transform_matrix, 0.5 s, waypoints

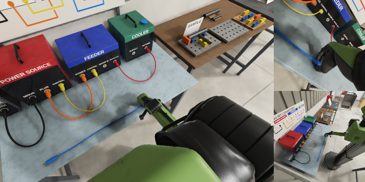R 405 -285 16, 4 -20 -98, 100 0 4, 21, tips 14 28 124, 24 66 125, 6 63 125, -10 40 66. Base. Head -33 58. Camera 107 -37 800, 44 -29 -85, -55 -84 0
matrix: 0.007 0.999 0.043 0.405 0.980 0.002 -0.200 -0.285 -0.200 0.043 -0.979 0.016; gripper: 0.021; thumb: 0.014 0.028 0.124; index: 0.024 0.066 0.125; middle: 0.006 0.063 0.125; ring: -0.010 0.040 0.066
base: 0.000 0.000 0.000
head: -0.577 1.013

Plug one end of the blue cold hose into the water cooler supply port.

matrix: 0.004 1.000 0.030 0.404 0.979 0.002 -0.203 -0.286 -0.203 0.030 -0.979 0.014; gripper: 0.015; thumb: 0.015 0.029 0.125; index: 0.024 0.056 0.126; middle: 0.006 0.062 0.125
